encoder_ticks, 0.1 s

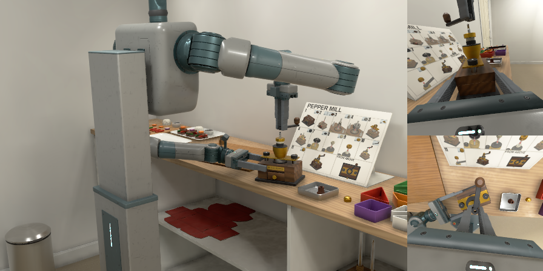R joints 74 35 -79 118 80 -98 88, 511 -131 220, 0 0 -100, -11 -99 0, 21. L joints 8 23 -47 98 108 -21 92, 492 -79 58, 39 -92 -9, -92 -39 0, 100. Torso joints 877. Base. Camera -842 -1400 607, 59 78 -22, 79 -61 -3
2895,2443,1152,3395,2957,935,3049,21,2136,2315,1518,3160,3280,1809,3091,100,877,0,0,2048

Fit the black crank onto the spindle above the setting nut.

2882,2435,1154,3399,2941,936,3183,9,2135,2314,1516,3160,3277,1818,3093,90,878,0,0,2048
